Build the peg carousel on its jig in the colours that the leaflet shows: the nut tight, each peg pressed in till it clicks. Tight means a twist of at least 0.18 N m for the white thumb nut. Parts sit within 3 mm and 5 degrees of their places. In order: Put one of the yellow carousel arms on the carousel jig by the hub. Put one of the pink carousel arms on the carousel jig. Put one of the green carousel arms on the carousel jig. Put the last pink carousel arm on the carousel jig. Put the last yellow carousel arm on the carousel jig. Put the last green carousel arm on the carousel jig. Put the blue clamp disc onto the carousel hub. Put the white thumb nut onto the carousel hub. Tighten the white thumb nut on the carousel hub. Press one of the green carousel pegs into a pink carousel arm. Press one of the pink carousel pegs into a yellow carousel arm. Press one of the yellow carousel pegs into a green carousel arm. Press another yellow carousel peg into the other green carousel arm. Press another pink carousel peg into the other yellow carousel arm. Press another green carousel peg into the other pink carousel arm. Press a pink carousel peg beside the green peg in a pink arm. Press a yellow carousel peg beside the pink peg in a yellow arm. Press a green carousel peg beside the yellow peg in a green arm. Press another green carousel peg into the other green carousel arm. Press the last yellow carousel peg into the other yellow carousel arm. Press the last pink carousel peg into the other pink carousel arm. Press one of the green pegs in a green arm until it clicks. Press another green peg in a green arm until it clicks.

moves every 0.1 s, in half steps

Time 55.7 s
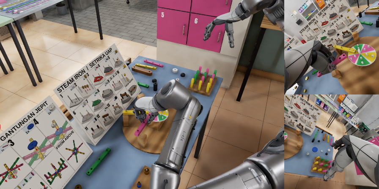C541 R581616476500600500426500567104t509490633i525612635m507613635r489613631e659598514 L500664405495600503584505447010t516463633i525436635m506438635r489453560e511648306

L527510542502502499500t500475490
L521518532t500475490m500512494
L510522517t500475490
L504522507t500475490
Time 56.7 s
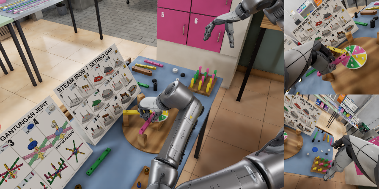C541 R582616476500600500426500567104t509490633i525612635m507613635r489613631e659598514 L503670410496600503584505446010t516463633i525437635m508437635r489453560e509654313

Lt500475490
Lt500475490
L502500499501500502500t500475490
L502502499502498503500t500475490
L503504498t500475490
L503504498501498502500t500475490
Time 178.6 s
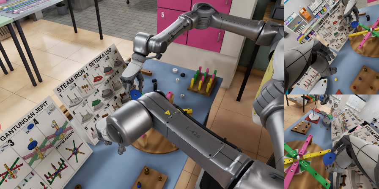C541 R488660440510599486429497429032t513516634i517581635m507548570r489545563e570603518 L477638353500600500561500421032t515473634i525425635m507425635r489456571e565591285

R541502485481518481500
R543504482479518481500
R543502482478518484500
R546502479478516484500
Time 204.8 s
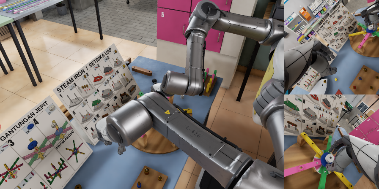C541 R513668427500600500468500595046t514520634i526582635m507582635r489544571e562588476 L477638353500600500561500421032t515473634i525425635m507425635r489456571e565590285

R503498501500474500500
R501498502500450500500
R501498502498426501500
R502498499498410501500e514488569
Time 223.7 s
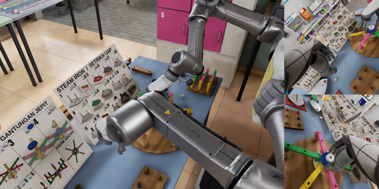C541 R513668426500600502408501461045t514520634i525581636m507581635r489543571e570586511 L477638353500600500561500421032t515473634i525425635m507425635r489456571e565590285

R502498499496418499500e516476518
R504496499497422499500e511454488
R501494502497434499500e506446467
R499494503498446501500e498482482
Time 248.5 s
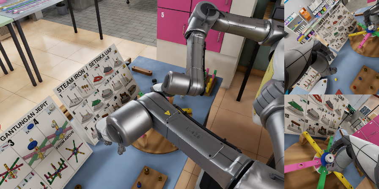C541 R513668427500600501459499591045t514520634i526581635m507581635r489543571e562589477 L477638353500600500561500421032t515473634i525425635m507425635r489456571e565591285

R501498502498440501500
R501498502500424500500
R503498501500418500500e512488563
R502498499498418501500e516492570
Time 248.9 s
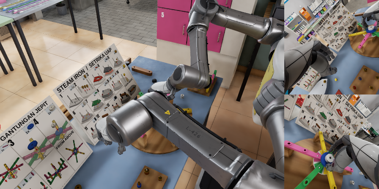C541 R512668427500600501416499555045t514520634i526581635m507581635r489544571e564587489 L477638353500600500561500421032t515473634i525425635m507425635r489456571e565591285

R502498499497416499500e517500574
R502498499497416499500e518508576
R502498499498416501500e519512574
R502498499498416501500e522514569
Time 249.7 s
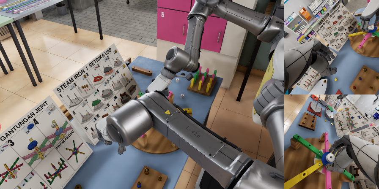C541 R513669426501600502424502435045t514520634i526581635m507581635r489544571e572585514 L477638353500600500561500421032t515473634i525425635m507425635r489456571e565591285

R500496500497430499500
R498492501498444501500e500468473
R499494498498450501500e490542514
R504498499498440501500e480620542
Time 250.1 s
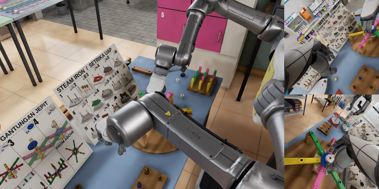C541 R512668426500600501459501409045t514520634i526581635m507581635r489544571e572582512 L477638353500600500561500421032t515473634i525425635m507425635r489456571e565591285

R503500503500426500500e475638527
R503498503499418498500e472616490
R504496499499418498500e468584458
R505498496499430498500e470558446
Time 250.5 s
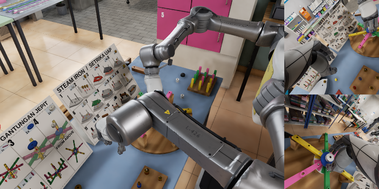C541 R512668426499600500511500401045t514520634i526581635m507581635r489544571e567606512 L477638353500600500561500421032t515473634i525425635m507425635r489456571e565591285

R504498499502448499500e478534450
R503498503502470499500e487514466
hold
hold
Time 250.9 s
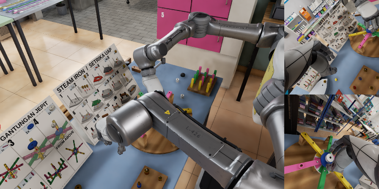C541 R512668426500600499536499407045t514520634i526581635m507581635r489544571e564610507 L477638353500600500561500421032t515473634i525425635m507425635r489456571e565590285

hold
Rm500499500
Rt501504500i500496500m500495500
hold
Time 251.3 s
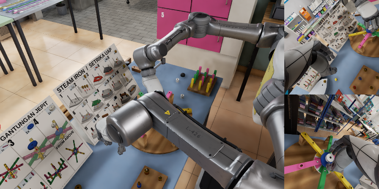C541 R512668426500600500536500407041t514522634i526579635m507579635r489544571e564610506 L477638353500600500561500421032t515473634i525425635m507425635r489456571e565590285

Rt501504500i500496500m500495500
Rt500503500i500496500m500495500
Rt500503500i500496500m500495500
Rt500503500i500496500m500495500
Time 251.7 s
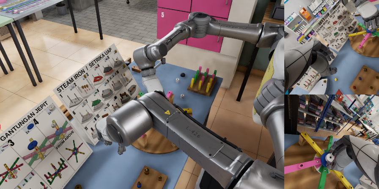C541 R512668426500600500536500407031t514525634i526574635m507572635r489544571e564610506 L477638353500600500561500421032t515473634i525425635m507425635r489456571e565590285

Rt500503500i500496500m500495500
Rt500503500i500496500m500495500
Rt500503500i500496500m500495500
Rt501504500i500496500m500499500
R504498499500510500500t500499500i500495500
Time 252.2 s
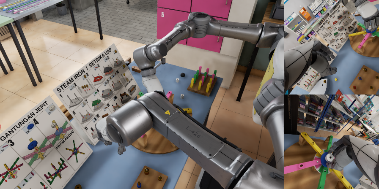C541 R512668426500600500536500407025t515528634i526570635m507568636r489544571e564610506 L477638353500600500561500421032t515473634i525425635m507425635r489456571e565590285

R504498499500522500500t500503500i499499500m500497499
R504498501501538502500t501509498i499498499m500495498r500500497
R503498503501552502500t501515497i499497499m500493498
R503498503500558500500t501514496i499495498r500500497e518456532
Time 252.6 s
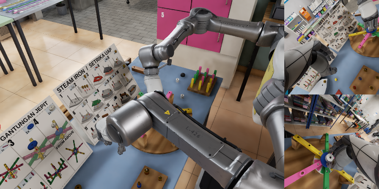C541 R512668426500600501509501400023t515528634i526569635m507567635r489544569e567606513 L477638353500600500561500421032t515473634i525425635m507425635r489456571e565590285

R503498501498560501500t501514497i499494498m499492497r500500497e519440521
R504498499499560503500t501513497i499493498r500500497
R503498501501560502500t501513497r500500497
R503498501501558502500t501514497i499494499r500501497
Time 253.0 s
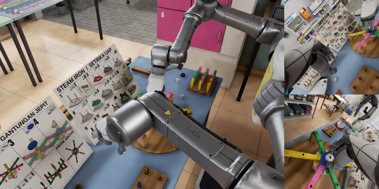C541 R512668426500600501464501407022t515529634i526568635m506566635r489544566e571590515 L477638353500600500561500421032t515473634i525425635m507425635r489456571e565592285

R503498503499558503500t501514497m500494498r500501497e510432478
R505500503498558501500t501514497r500501497e504482499
R505500503498558501500t501514497r500501497
R503500501498560501500t501513496
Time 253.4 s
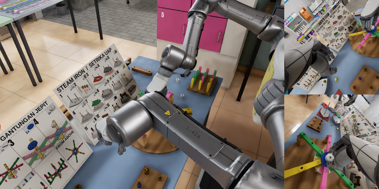C541 R512668427500600501428501431022t515529634i525569636m506567636r489545562e573583514 L477638353500600500561500421032t515473634i525425635m507425635r489456571e565591285

R503500501499560503500t500513497m500493497r500501498
R502500499501560502500t500513497r500501499
R502500499500560500500t500513497e485510471
R503500501500560500500t500514497e484500461
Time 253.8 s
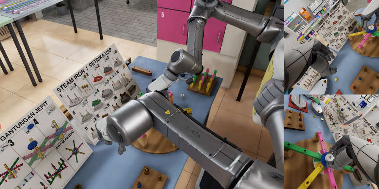C541 R512668427500600500405500470022t515528634i525568636m506566635r489546560e570589513 L477638353500600500561500421032t515473634i525425635m507425635r489456571e565591285

R503500501502560499500t500514497m500494498e482498455
R503500501502560499500t500514497e480498450
R503500501502560499500t500514496e481498445
R503500501502560499500t500514496e479498441
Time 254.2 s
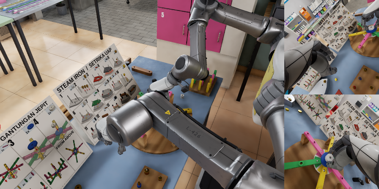C541 R512668427500600499401500515022t515528634i525568635m507566635r489546560e567588503 L477638353500600500561500421032t515473634i525425635m507425635r489456571e565591285

R503500501502560499500t500514496e481500439
R503500501502560499500t500514497e483502438
R503500501502560499500t500514497e484506438
R504500501502560499500t500514496i500496498m500495498e487508439
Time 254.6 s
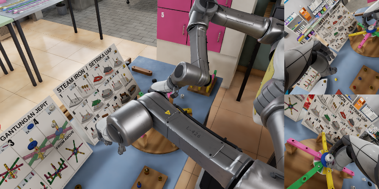C541 R512668427500600499418500557023t515528634i525568635m507566635r489546560e564588492 L477638353500600500561500421032t515473634i525425635m507425635r489456571e565591285

R504500501502562499500t500514496
R504498501502562499500t500514496
R504498501502560499500t500514497
R504498501501550497500t500514497
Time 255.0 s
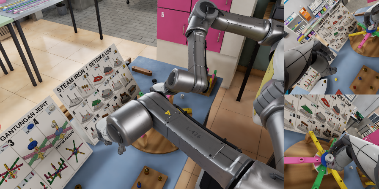C541 R513668427499600499452500587022t515528634i526568635m507566635r489546560e562590481 L477638353500600500561500421032t515473634i525425635m507425635r489456571e565591285

R504498501501538497500t500514497e497498457
R504500501502524499500t500514497i499495499e499490465
Rt500514497
R503498501t500514497
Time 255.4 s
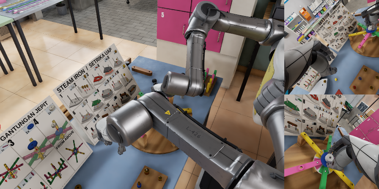C541 R513668427499600500469500595022t515528634i526568635m507566635r489546560e561589476 L477638353500600500561500421032t515473634i525425635m507425635r489456571e565590285

Rt500514497
Rt500513497i499496499m500495498
Rt500506499i500498499m500498499
Rt500500499i500501500m500501500
Rt500499500
Ri500501500m500501500
Rt500499500i500501500m500501500
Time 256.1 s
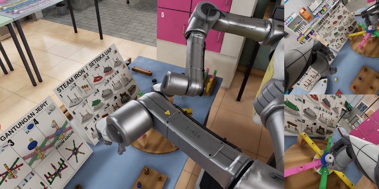C541 R512668427499600500469500595026t514525634i526569635m507567635r489546560e561589476 L477638353500600500561500421032t515473634i525425635m507425635r489456571e565591285

Ri500503500m500502500
Rt499496500i500507500m500506500r500499502
Rt499492500i500510500m500512500r500499505
Rt499493500i500509500m500512500r500499506
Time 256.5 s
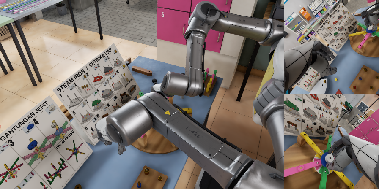C541 R513668427500600500469500595036t514522634i526576635m507573635r489545562e561589476 L477638353500600500561500421032t515473634i525425635m507425635r489456571e565591285

Rt500497500r500499506
Rt500501500r500499506
Rt500502500r500499505
R503498501500488500500r500499503
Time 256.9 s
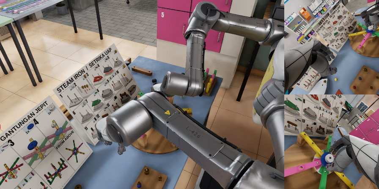C541 R513668427500600500469500595045t513519634i526581635m507581635r489544570e561589476 L477638353500600500561500421032t515473634i525425635m507425635r489456571e565591285

R502498499500470500500t500501500
R503498501500448500500
R503498501500428500500
R503498501500420500500e511488562
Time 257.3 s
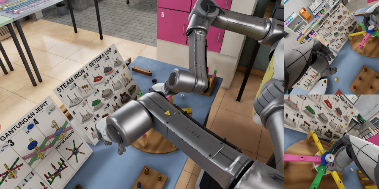C541 R512668427500600501436499577045t514520634i526581635m507581635r489543571e563587484 L477638353500600500561500421032t515473634i525425635m507425635r489456571e565591285

R502498499497418499500e515490569
R500498500497416499500e517498574
R501498502498416501500e518506578
R503498501498416501500e518510578
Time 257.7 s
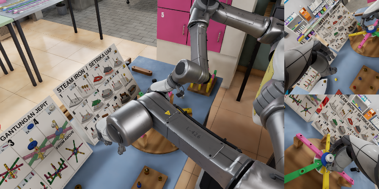C541 R512668426500600501403500524045t514520634i526581635m507581635r489543571e566586499 L477638353500600500561500421032t515473634i525425635m507425635r489456571e565591285

R504498499498416501500e521514573
R502500499497416499500e522512562
R503500501497416499500e521504552
R503496501496418499500e519488534
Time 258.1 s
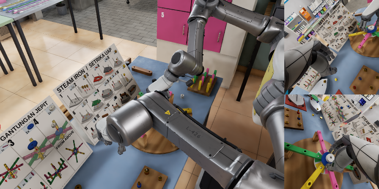C541 R513668426500600502408501461045t514520634i526581635m507581635r489543571e571586512 L477638353500600500561500421032t515473634i525425635m507425635r489456571e565591285

R503498501497418499500e514464504
R503498501497426499500e509446476
R500494500496442501500
R498494501496452501500e496498487
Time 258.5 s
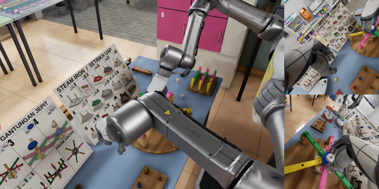C541 R513669426500600501442501418045t514520634i526581635m507581635r489543571e573577509 L477638353500600500561500421032t515473634i525425635m507425635r489456571e565591285

R500496500500448500500e484580530
R504500501502434499500e476638543
R503498503499424498500e474634517
R504498501499418498500e470606478
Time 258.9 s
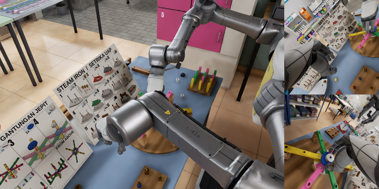C541 R512668426499600500486500401045t514520634i526581635m507581635r489543571e569598515 L477638354500600500561500421032t515473634i525425635m507425635r489456571e565591285

R504496499499420498500e468574451
R504498499499436498500
R503498501502458499500
R503500503502480499500
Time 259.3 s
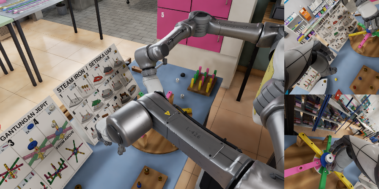C541 R512668426500600499531499405045t514520634i526581635m507581635r489543571e565609507 L477638353500600500561500421032t515473634i525425635m507425635r489456571e565591285

R503498503502494499500
hold
hold
Rt500502500i500498500m500497500
